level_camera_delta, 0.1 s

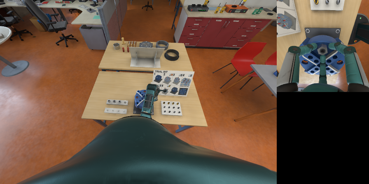R 133 765 417, 0 100 0, -55 0 -84, 38, tips 0 -28 152, 24 14 153, -23 13 152. Camera 962, 0 85 53, 100 0 0

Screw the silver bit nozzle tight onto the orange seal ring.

R500500500500500500491t500504500i495497500m504498500
